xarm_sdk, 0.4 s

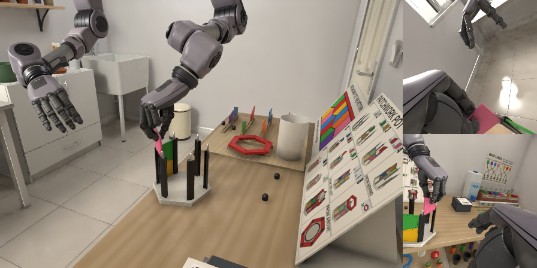R 350 12 183, -16 43 -89, 63 73 24, 96, tips 15 -12 123, 26 105 124, 5 106 125, -16 106 122, -40 102 103. L 320 246 174, 9 1 -100, -69 72 -6, 0, tips 15 -39 124, 21 -53 125, 5 -53 125, -12 -42 56, -28 -40 51. Base. Camera 820 567 426, -85 -35 -39, -39 92 2
right.set_servo_cartesian([349.6, 12.3, 182.5, 164.7, -23.3, 145.3])
right.set_gripper_position(850)
right.move_thumb(15.1, -12.0, 123.1)
right.move_index(25.9, 105.5, 124.4)
right.move_middle(5.0, 106.2, 125.3)
right.move_ring(-16.1, 106.2, 121.7)
right.move_little(-39.7, 102.0, 103.2)
left.set_servo_cartesian([320.1, 246.1, 173.9, -176.8, 4.2, -136.1])
left.set_gripper_position(0)
left.move_thumb(15.0, -38.6, 123.6)
left.move_index(20.9, -52.5, 125.0)
left.move_middle(5.0, -52.6, 124.6)
left.move_ring(-11.7, -42.0, 56.2)
left.move_little(-27.6, -39.6, 51.3)
base.move(0.0, 0.0, 0.0)

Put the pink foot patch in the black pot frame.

right.set_servo_cartesian([349.4, 12.2, 182.5, 164.7, -23.4, 145.3])
right.move_thumb(15.0, -11.9, 123.1)
right.move_index(25.9, 105.4, 124.4)
right.move_ring(-16.1, 106.2, 121.8)
left.set_servo_cartesian([320.6, 247.3, 169.2, -176.6, 2.6, -136.1])
left.set_gripper_position(2)
left.move_thumb(16.9, -52.7, 118.4)
left.move_index(19.9, -43.8, 121.3)
left.move_middle(5.0, -46.0, 121.5)
left.move_ring(-11.5, -41.2, 56.7)
left.move_little(-27.3, -39.2, 51.5)
base.move(-0.2, 0.0, 0.0)
